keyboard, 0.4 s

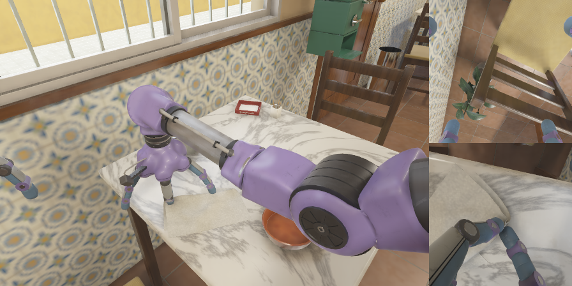R -136 533 505, 1 100 -1, -20 1 98, 0, tips 0 -7 180, 116 0 177, 1 11 180, -115 0 177. L -441 328 301, -8 100 0, 94 7 35, 195, tips 0 110 179, 110 0 179, 0 -110 179, -110 0 179. Camera 1326, -2 58 81, 100 3 0

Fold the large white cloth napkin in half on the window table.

R> a2 f7 w10 q4
